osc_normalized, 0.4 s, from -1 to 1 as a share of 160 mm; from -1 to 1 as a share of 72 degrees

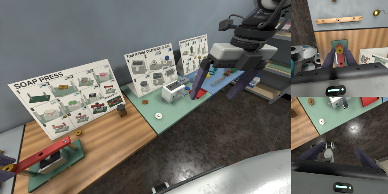R 321 -330 1047, 0 0 -100, -28 -96 0, 128. L 340 371 911, 0 0 -100, 92 39 0, 38. Base. Camera 148 -25 1289, 68 -22 -70, -30 -95 0

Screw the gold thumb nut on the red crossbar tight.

[0.000, 0.000, 0.000, 0.000, 0.000, 0.000, -1.00, 0.000, 0.000, 0.000, 0.000, 0.000, -0.002, 1.00, 0.000, 0.000, 0.000]
